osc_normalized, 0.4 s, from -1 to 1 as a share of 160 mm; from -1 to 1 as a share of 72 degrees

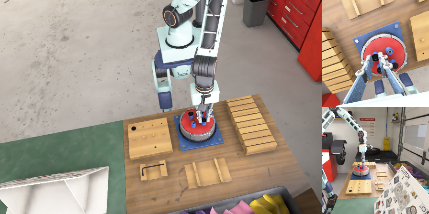R 484 14 124, 1 0 -100, -7 -100 0, 19. Base. Camera 1024 -134 903, -63 -2 -77, 13 98 -13

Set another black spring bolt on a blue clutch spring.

[-0.028, -0.106, 0.119, 0.000, 0.000, 0.044, 0.71, 0.000, 0.000, 0.000]
